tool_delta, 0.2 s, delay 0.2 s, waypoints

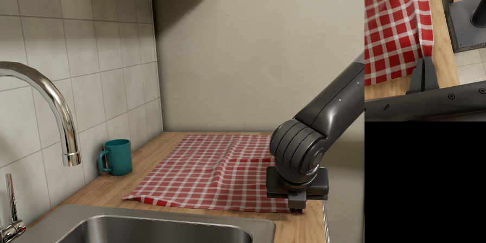R 214 352 726, 17 77 62, 96 0 -27, 3. Camera 369, -2 21 98, 100 7 0

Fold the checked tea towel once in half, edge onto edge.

R554492480500500500502
